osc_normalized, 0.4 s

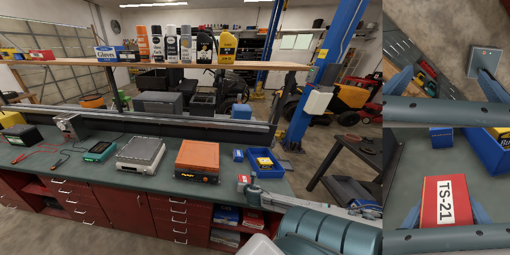R 390 -632 41, 58 -58 -58, -71 -71 0, 64. L 440 619 536, 0 0 -100, 0 -100 0, 110. Camera 126 -53 753, 70 -50 -51, -58 -81 0

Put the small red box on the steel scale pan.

[-0.041, 0.248, 0.337, 0.000, 0.000, 0.000, -0.03, 0.000, -0.002, 0.001, 0.000, 0.000, 0.000, -1.00]
